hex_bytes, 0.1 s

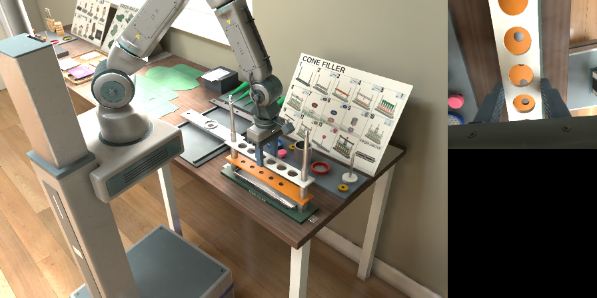R 78 702 930, 0 100 0, -74 0 -67, 46. Base. Camera 832, -4 58 81, 100 7 0

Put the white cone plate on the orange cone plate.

80180080A800800800AD5800800800
